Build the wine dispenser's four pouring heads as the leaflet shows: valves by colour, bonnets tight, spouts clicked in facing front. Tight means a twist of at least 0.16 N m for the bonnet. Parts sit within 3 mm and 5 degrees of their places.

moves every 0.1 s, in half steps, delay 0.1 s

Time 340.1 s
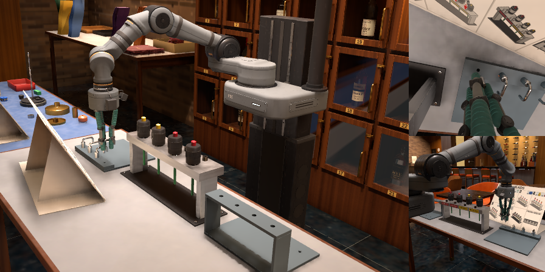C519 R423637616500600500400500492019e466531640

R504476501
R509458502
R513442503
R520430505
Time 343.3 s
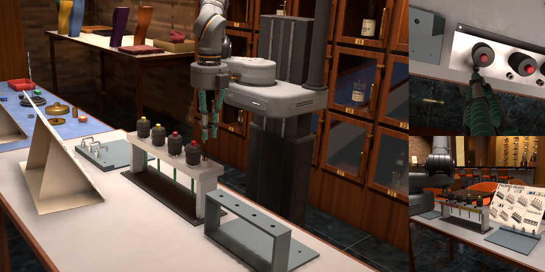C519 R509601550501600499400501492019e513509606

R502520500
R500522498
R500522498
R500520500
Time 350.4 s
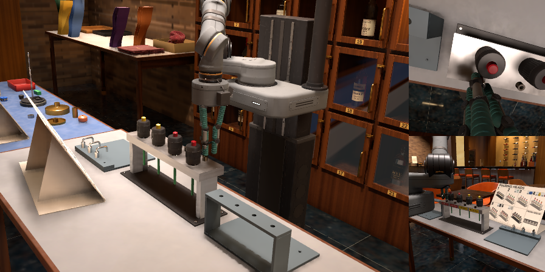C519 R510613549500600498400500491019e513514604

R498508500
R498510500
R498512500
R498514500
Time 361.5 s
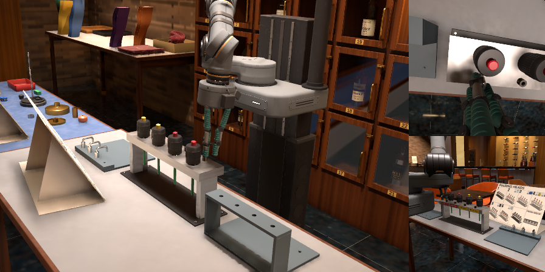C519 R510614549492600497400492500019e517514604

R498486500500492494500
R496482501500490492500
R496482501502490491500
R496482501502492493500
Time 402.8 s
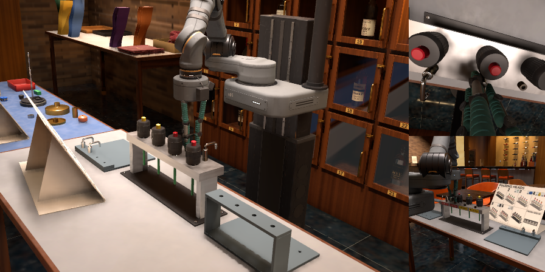C519 R497614567501600501400501492027e508510615

hold
R500490500
R500478500
R500468500
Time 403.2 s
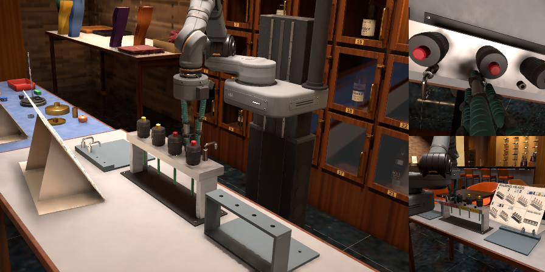C519 R497611567501600501400501492027e508509616

R500460500
R500452500
R497450505500500500505
R486460518
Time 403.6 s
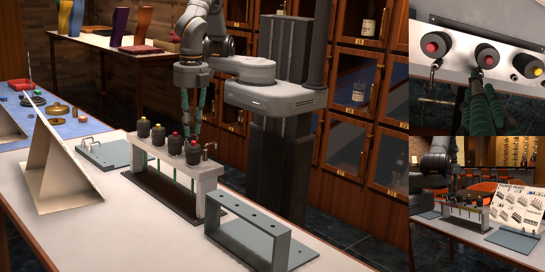C519 R496601567501600500400501492027e508504619

R472474536
R456488556
R443496570
R435500576e485494553
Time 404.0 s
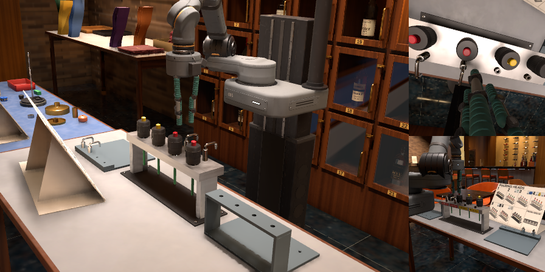C519 R487598578501600500400501492032e506500628

R434500581e485496553
R438500582500500502500e486492551
R439500579e488492550
R435500578
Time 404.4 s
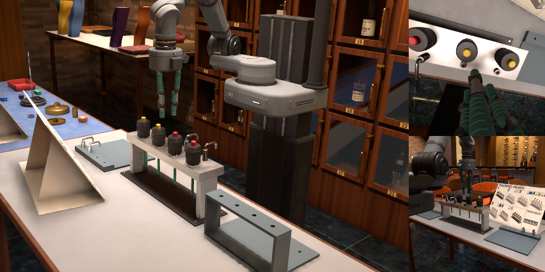C519 R473598596500600500400500492032e503499640

R431500579
R425506572
R420512561
R414516552500500502500
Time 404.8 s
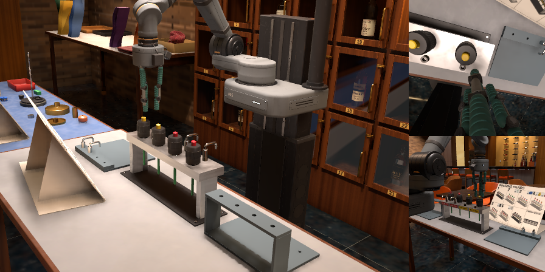C519 R457599612501600500400501492032e496499647

R411518549
R409518550
R409520548e443536510
R412524545e443540510
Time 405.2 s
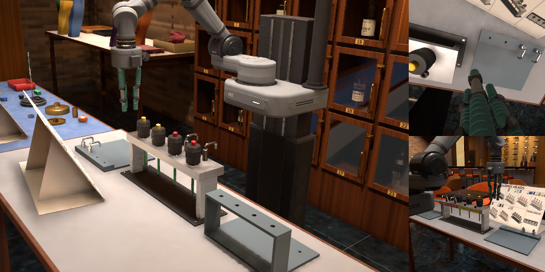C519 R440602621501600500400501492032e487503649

R418528543e445538510
R423536540e447540509
R431544536
R436550533
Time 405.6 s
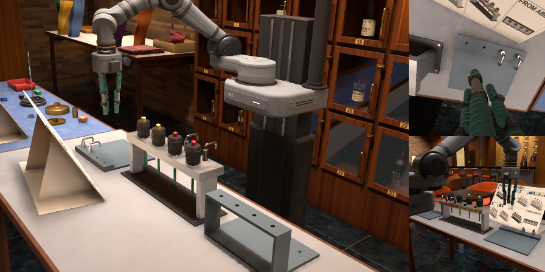C519 R422609630501600500400501492032e474512652

R439552530
R443554527
R448558523
R461560516
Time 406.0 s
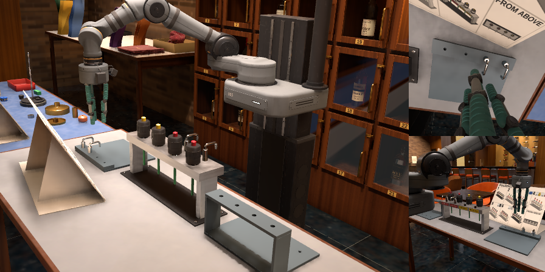C519 R408623638501600500400501492032e460526653

R474562511
R486560503
R496556499
R500542498
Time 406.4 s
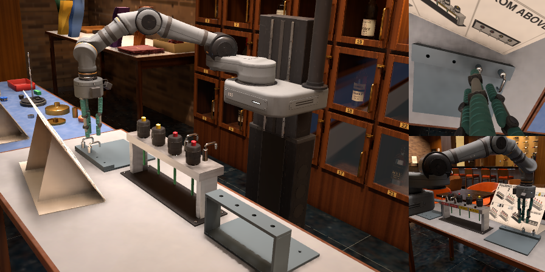C519 R405635640501600500400501492032e456533653

R500530498
R500524500e500520502
R500522500
R500522502
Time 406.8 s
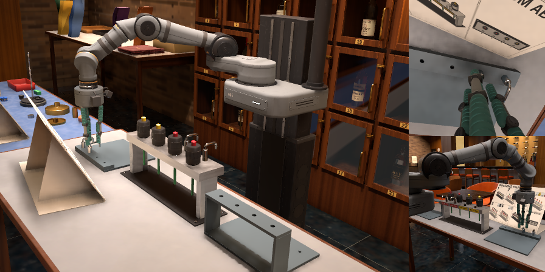C519 R405642640500600500400500492032e455540653

R498520500
R500522500
R500520498
R500520500
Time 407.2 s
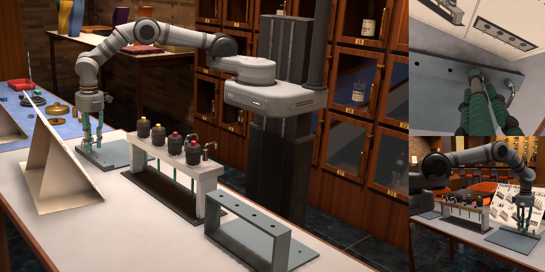C519 R404647639500600500400500492032e454543652

R500518500
R500510500
hold
hold
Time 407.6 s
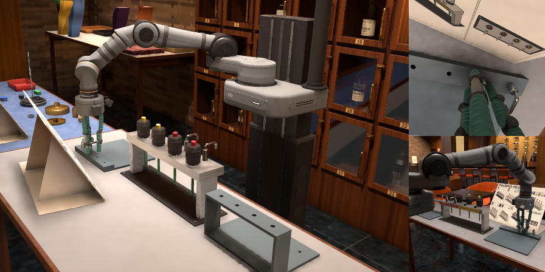C519 R404649639500600500400500492032e453544652

R500500500500500500482
hold
hold
hold
hold
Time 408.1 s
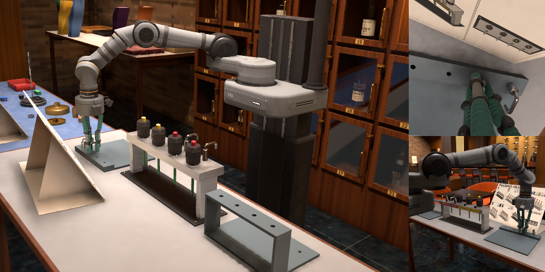C519 R404649639500600500400500492020e453544652

hold
hold
R502500500500500500505
hold
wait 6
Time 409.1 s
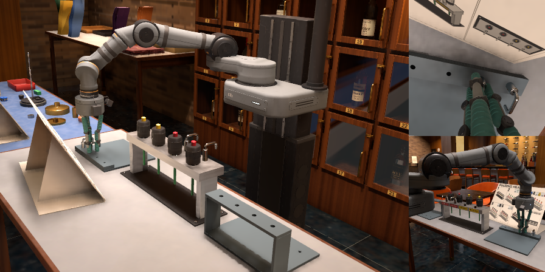C519 R404649639499600500400499492019e453544652

hold
hold
hold
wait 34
R502492500
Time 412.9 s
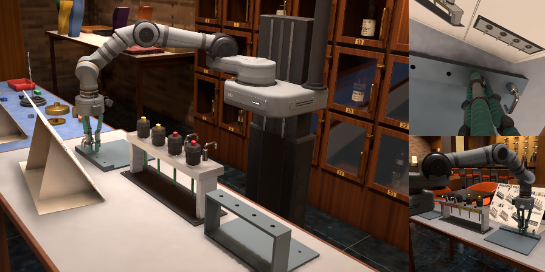C519 R404649639499600500400499492019e453544652

R502484500
R500478500
R500476500
R500466500
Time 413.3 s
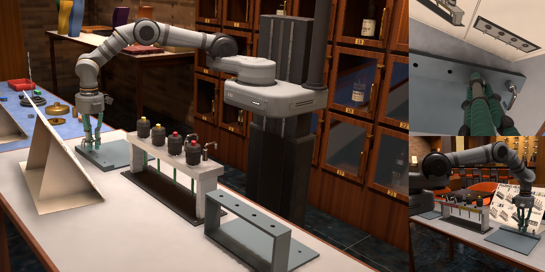C519 R405646639500600500400500492019e454542652

R500454500
R507444496
R514438490
R528434481
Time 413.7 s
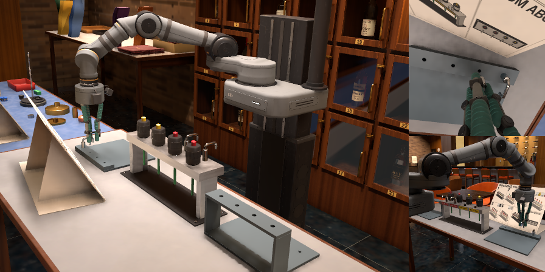C519 R406635639499600500400499492019e457532653

R543432473e540448494
R552430468
R558430467
R564434466
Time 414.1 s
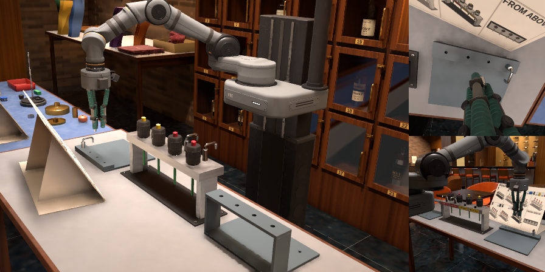C519 R415620633498600500400498492019e468520651

R572440466
R581448469
R588456472
R592466473
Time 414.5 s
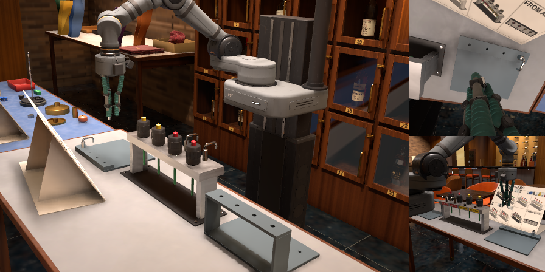C519 R431607626498600500400498492019e482507651

R592472473
R589476467
R585480460
R583484444501502496500
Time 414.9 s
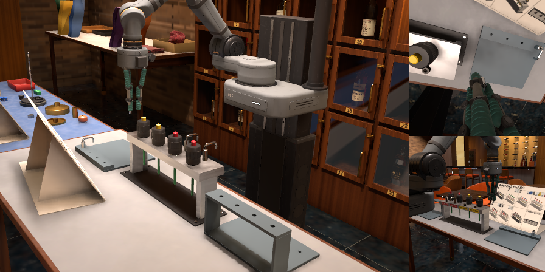C519 R451601619498600500400498492019e495499650

R583488428
R577494421501502496500e531502466
R573498422499504496500
R566500426
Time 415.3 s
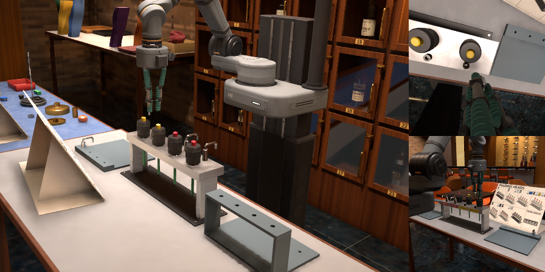C519 R466599606500600501400500493019e501498645

R554504427
R541504434500500498500
R532504449
R522510466
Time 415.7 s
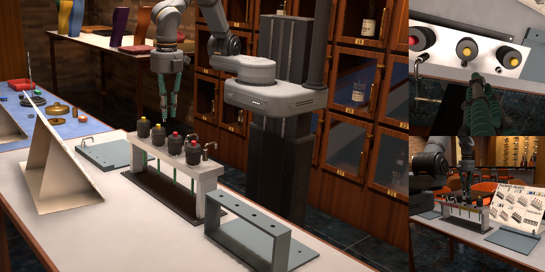C519 R478599590501600501400501495019e504499636

R513516478
R506520490
R501524498
R502524500
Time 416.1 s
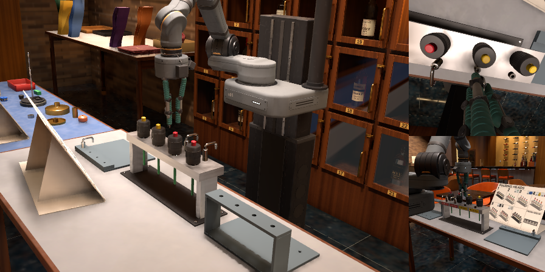C519 R482603585502600500400502495019e504502631

R502522500
R500520500
R498516500
R498510500
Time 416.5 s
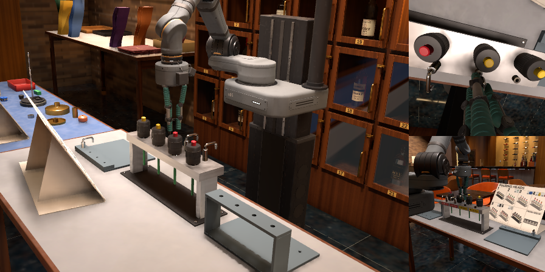C519 R482608585502600500400502495019e503504630

R500508500
R502508500
R500508500
hold
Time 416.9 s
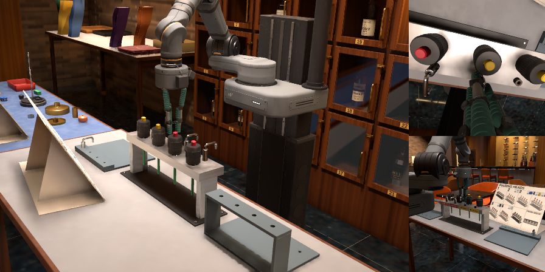C519 R482610585502600500400502495019e503504629

hold
hold
R502500500
R502502500
R502504500
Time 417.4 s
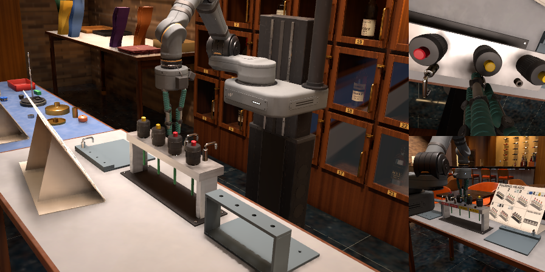C519 R482610585502600500400502495019e503504629

R502504500
R500506500
R500506498
R500506498
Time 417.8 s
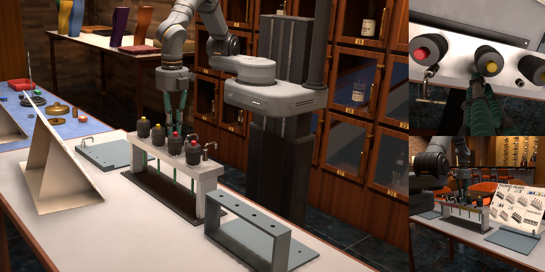C519 R482612585502600500400502495019e503505628

R500506500
hold
hold
hold
